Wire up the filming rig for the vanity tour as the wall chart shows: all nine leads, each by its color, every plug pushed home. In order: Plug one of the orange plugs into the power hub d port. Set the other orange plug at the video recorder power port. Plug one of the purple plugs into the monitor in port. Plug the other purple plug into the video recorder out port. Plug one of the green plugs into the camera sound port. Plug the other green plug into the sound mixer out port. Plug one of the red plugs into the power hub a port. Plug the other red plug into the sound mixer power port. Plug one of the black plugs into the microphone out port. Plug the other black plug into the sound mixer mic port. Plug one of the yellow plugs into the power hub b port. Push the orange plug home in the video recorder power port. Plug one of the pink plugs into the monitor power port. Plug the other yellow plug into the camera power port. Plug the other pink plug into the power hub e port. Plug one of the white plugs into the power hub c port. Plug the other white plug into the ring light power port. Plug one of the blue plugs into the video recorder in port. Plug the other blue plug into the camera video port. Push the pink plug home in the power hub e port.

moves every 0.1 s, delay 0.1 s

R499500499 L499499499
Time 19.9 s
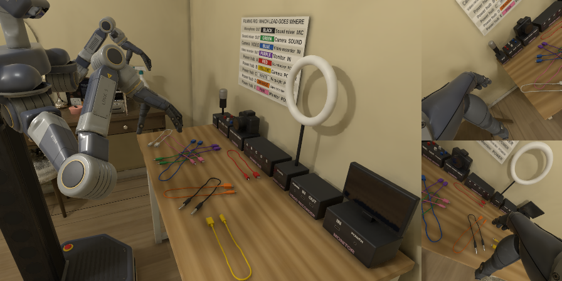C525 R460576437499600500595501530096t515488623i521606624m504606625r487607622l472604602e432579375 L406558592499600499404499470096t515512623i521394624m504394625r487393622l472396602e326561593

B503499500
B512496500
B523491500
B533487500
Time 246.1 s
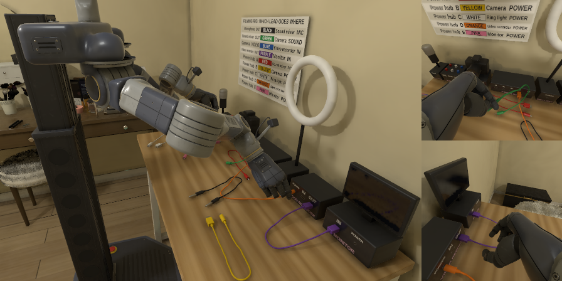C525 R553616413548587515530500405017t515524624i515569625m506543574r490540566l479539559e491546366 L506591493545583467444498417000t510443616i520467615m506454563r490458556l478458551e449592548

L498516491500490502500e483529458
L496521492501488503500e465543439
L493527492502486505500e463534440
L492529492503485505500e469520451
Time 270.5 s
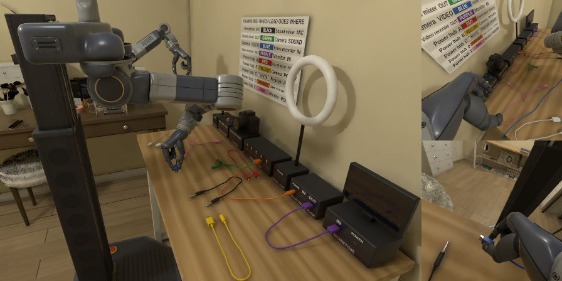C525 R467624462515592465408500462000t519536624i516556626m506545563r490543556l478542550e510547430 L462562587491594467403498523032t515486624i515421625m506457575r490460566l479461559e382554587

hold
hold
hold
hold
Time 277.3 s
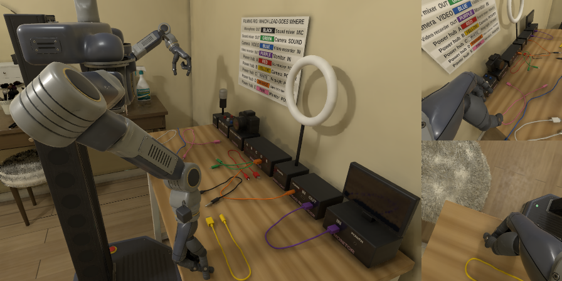C525 R498636362569570484428565474000t530555618i519540621m506545563r490543556l478542551e446528343 L462562587491594467403499523032t515486624i515421625m506457575r490460566l479461559e382554587

hold
hold
hold
hold
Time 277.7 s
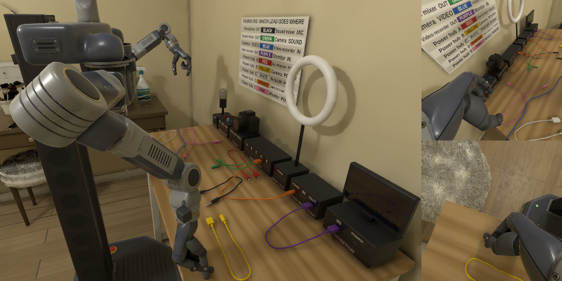C525 R498636362569570484428565474000t530555618i519540621m506545563r490543556l478542551e446528343 L462562587491594467403499523032t515486624i515421625m506457575r490460566l479461559e382554587

hold
hold
hold
hold
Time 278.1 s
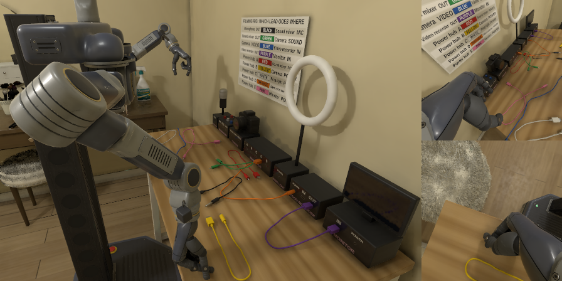C525 R498636362569570484428565474000t530555618i519540621m506545563r490543556l478542551e446528343 L462562587491594467403499523032t515486624i515421625m506457575r490460566l479461559e382554587

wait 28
Ri506475482
hold
hold
hold
hold
hold
hold
hold
hold
hold
hold
Lt500501501i500498501
Lt500506501i500492501
Lt500515501i500483500
Lt500522499i500479498
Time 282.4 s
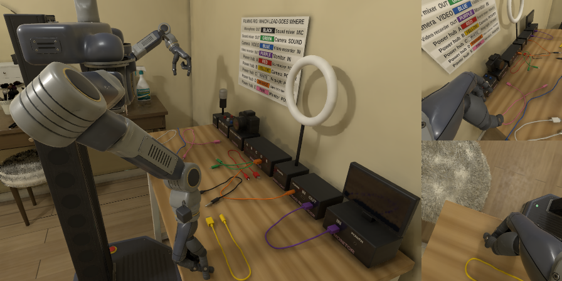C525 R498636362569570484428565474000t530555618i519540621m506545563r490543556l478542551e446528343 L462562587491594467403498523043t515492625i515412626m506457575r490460566l479461559e382554587

Lt500520498i500482498
hold
hold
hold
hold
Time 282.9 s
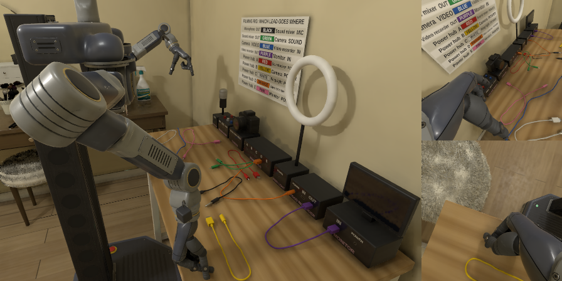C525 R498636362569570484428565474000t530555618i519540621m506545563r490543556l478542551e446528343 L462562587491594467403499523071t515512623i515395624m506457575r490460566l479461559e382554587

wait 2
L499500497t500492502i500514502
L499501493500501499500t500489501i500518497
L500503490t500487501i500515496
L501503487500501498500t500490497i500512485
L502505482500502498500t500490493i501511486
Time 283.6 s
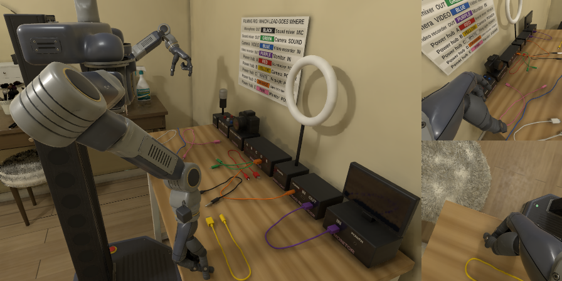C525 R498636362569570484428565474000t530555618i519540621m506545563r490543556l478542551e446528343 L463563584492594467403500524049t515500625i515414621m506457575r490460566l479461559e382557586

L502507477500503498500t500488485i501510489
L503509471500503497500t501489485i502510496e496512494
L504511466500504496500t501489489i501508499
L506513461501505495500t501489495
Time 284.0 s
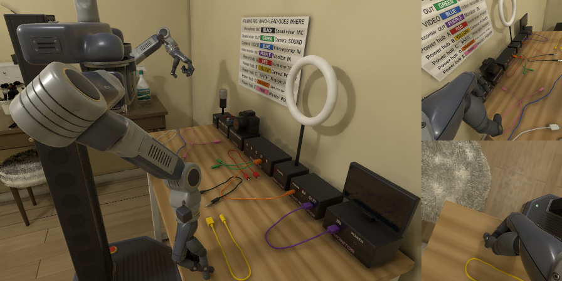C525 R498636362569570484428565474000t530555618i519540621m506545563r490543556l478542551e446528343 L464567573494594468404503528028t516485609i517428608m506457575r490460566l479461559e380562584

L507515457501505495500t500496500i500501500e501520492
L508516453500506495500t500498499i501505498m500500498r500500499l500500499
L507516451500506494500t500499499i500501500m499500500r500501500l500500501e503521491
L507517450500506494500t501497499r500501500
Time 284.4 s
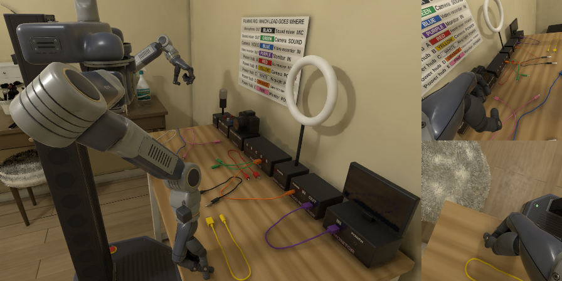C525 R498636362569570484428564474000t530555618i519540621m506545563r490543556l478542551e446528343 L468574553498595469407510536018t517478607i517433607m506457574r490460566l479461559e382572580

L506518450500506494500t500497499i500501500m500499500r500500499l500500501
L506517451500506494500t500494499i501506498m501500497r500500497l500500498e507519489
L506515454500506495500t500499500i500499500m501500500r500499500l500500499
L505514460500505495500m500500501
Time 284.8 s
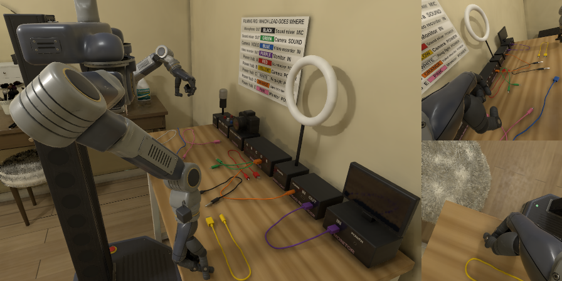C525 R498636362569570484428565474000t530555618i519539621m506545563r490543556l478542551e446528343 L472582531503595469412518545012t517473606i518436606m506456572r490460564l479461559e385580576

L504513465500504495500r500500502l500500501
L504510471501503496500r500500501
L503508476501503497500e508506498
L502507482500502498500
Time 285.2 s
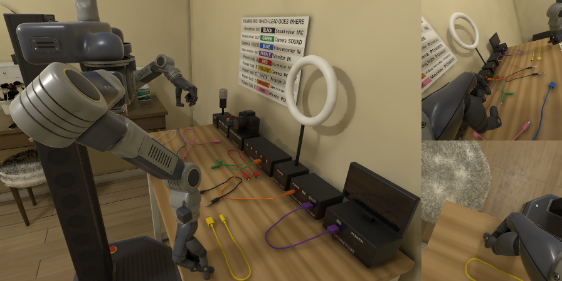C525 R498636362569570484428565474000t530555618i519539621m506545563r490543556l478542551e446528343 L474587516507595470417522550015t517474606i517432607m506456574r490460566l479461559e390585573

L501505487500502498500
L500503491
L500502494
L499501497
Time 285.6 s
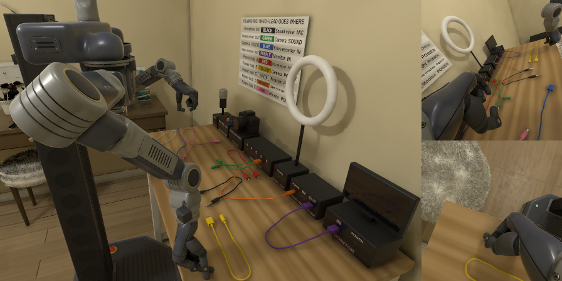C525 R498636362569570484428565474000t530555618i519539621m506545563r490543556l478542551e446528343 L475589511508595470418524552015t517474606i517432607m506456574r490460566l479461559e391587572

hold
L499500500
hold
hold
L501500501
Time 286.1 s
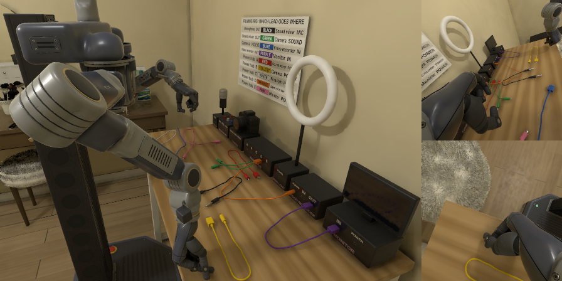C525 R498636362569570484428565474000t530555618i519539621m506545563r490543556l478542551e446528343 L475590510508595470418524552015t517474606i517432607m506456574r490460566l479461559e391587572

L505502502499498500500e502498503
L512505503499494501500e504495506
L519507504499491501500e509492509
L525509505499489501500e513489511
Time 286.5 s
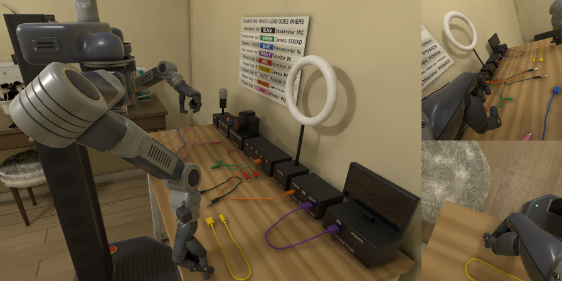C525 R498636362569570484428565474000t530555618i519539621m506545563r490543556l478542551e446528343 L481592511510595469414524545015t517474606i517432607m506456574r490460566l479461559e394585575

L531511506499487500500e516487513
L536511506499487498500e520485514
L539511504499487496500e524483515
L542510500499488493500e528480514
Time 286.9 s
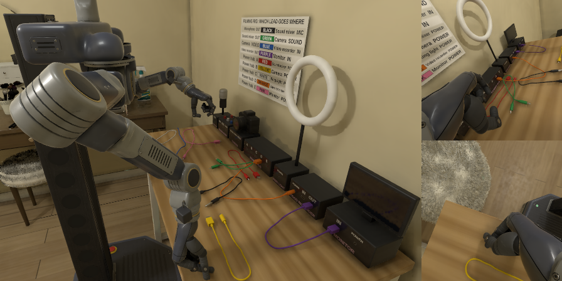C525 R498636362569570484428564474000t530555618i519539621m506545563r490543556l478542551e446528343 L497597513517594470407525528016t517474606i517432607m506456574r490460566l479461559e403578581

L543508496499491490500e532478512
L541506489498495489500e536476510
L537504481497501488500e539475507
L531503473496507487500e541474503
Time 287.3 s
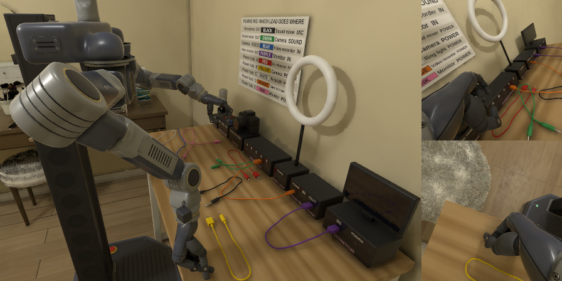C525 R498636362569570484428565474000t530555618i519539621m506545563r490543556l478542551e446528343 L516600508533589469411540521016t517474606i517432607m506456574r490460566l479461559e420567585

L522504465496513488500e542473499
L511506460496519492500e542473495
L501511458498523497500
L491516461501525501500
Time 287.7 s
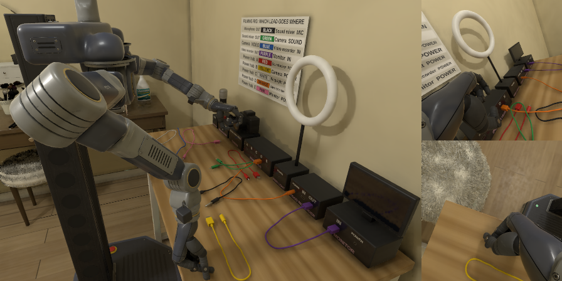C525 R498636362569570484428564474000t530555618i519539621m506545563r490543556l478542551e446528343 L523603491532584456424551541016t517474606i517432607m506456574r490460566l479461559e439554583

L483521467504526505500e538471484
L478525477507525509500
L473531485511526513500e534474478
L477528496513521513500e528478479
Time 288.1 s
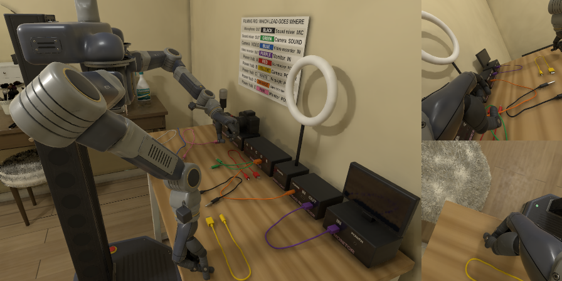C525 R498636362569570484428565474000t530555618i519539621m506545563r490543556l478542551e446528343 L513614480504590457440537571016t517474606i517432607m506456574r490460566l479461559e454542575

L481523505515516513500e523480481
L485518510515512512500e519481481
L490514513514509509500e515484484
L493511513512506507500
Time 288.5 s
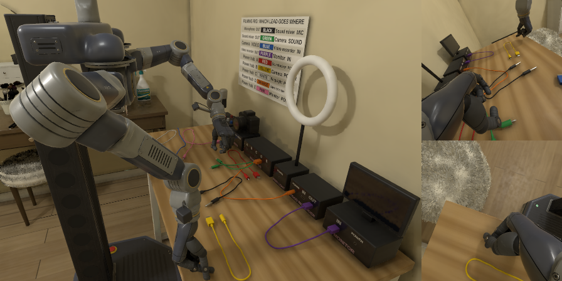C525 R498636362569571484428565474000t530555618i519539621m506545563r490543556l478542551e446528343 L505623485481596480452509587016t517474606i517432607m506456574r490460566l479461559e462535567

L495507511509504505500e508491490
L497504506506502503500
hold
hold
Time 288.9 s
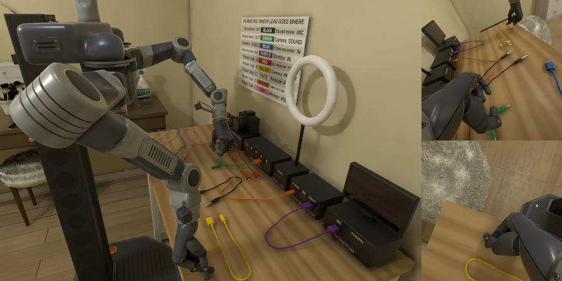C525 R498636362569570484428565474000t530555618i519539621m506545563r490543556l478542551e446528343 L504626488476596490455498589016t517474606i517432607m506456574r490460566l479461559e465531564

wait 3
L498499501
L498499502
hold
hold
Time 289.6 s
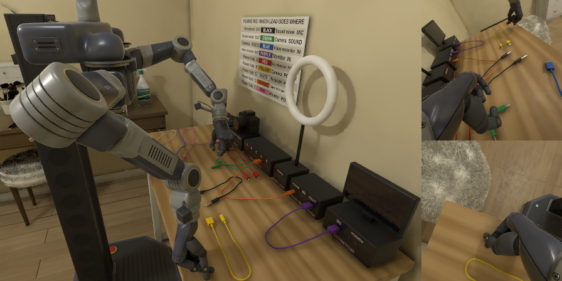C525 R498636362569570484428565474000t530555618i519539621m506545563r490543556l478542551e446528343 L504625489476597490455498589016t517474606i517432607m506456574r490460566l479461559e465531564

hold
L499504500t500499500i500501500
L499509500t500496499i500504499m500500498r500500498l500500499
L498517500500499500500t500499500i500501500m500500501r500500499l501500500
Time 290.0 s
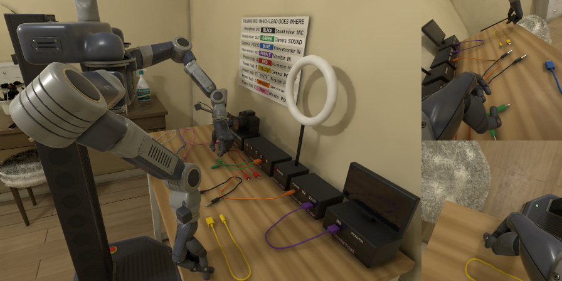C525 R498636362569570484428565474000t530555618i519539621m506545563r490543556l478542551e446528343 L504627489476596490455498589014t517473606i517433607m506456574r490460566l479461559e465533564

L498525500m500500501r500500501l500500501
L498529499500498500500r500500501l500500501
L498528499
L498521500500499499500
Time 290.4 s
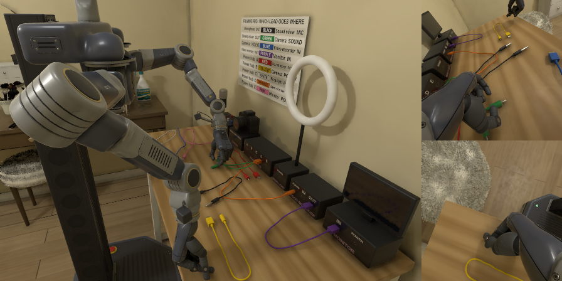C525 R498636362569570484428565474000t530555618i519539621m506545563r490543556l478542551e446528343 L504639488476596489453498588014t517473606i517433607m506456574r490460566l479461560e466542563

L499513501500499499500
L499505501
L499501500
hold
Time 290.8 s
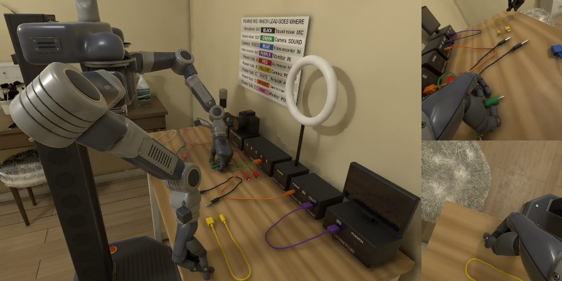C525 R498636362569570484428565474000t530555618i519539621m506545563r490543556l478542551e446528343 L504643488476597489452499588014t517473606i517433607m506456574r490460566l479461560e466545562

hold
L499501501t500496500i500504500
L499502501
Lt501496500i501505500
Li501505500
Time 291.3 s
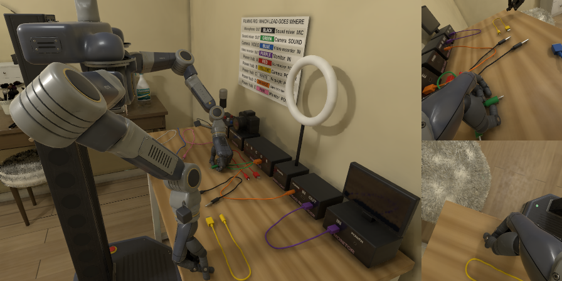C525 R498636362569570484428565474000t530555618i519539621m506545563r490543556l478542551e446528343 L504644488477597489452498588009t517470606i518436608m506456574r490460566l479461560e466545562

Lt500498500i500505500
Lt500498500i500505500
Lt500497500i501505500
Lt500497500i501505500
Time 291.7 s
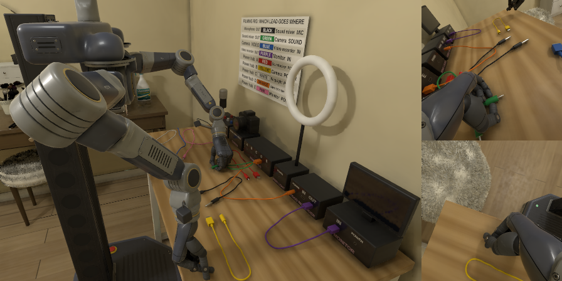C525 R498636362569570484428565474000t530555618i519539621m506545563r490543556l478542551e446528343 L504644488477597489452498588004t518468606i518441608m506456574r490460566l479461560e466545562

Lt500500499i500501499
Lt500498498i500502498m500500498r500500498l500500498
Lm500500497r500500497l501500497
Lt501496499i501504499m500500497r500500497
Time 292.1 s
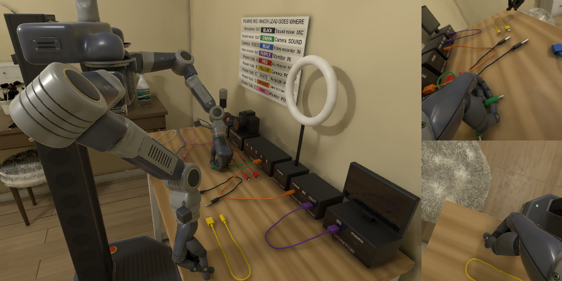C525 R498636362569570484428565474000t530555618i519539621m506545563r490543556l478542551e446528343 L504644488476597489452498588003t518467606i518443607m506456573r490460565l479461559e466545562

Lt500499500i500503499m500500497r500500497l501500497
Lm500500497r500500497
Lt500498499m500500497r500499498l500499498
Lt500495498i501505497m500500497r500499498l500499498
